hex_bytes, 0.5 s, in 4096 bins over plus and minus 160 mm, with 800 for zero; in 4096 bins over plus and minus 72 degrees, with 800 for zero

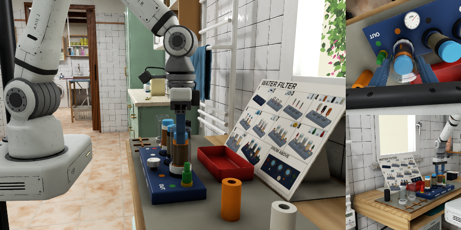R 19 167 635, 0 100 0, 3 0 100, 52. Base. Camera 309, 0 18 98, 100 0 0

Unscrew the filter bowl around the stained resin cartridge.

80A80F7F780280B15B9FD800800800
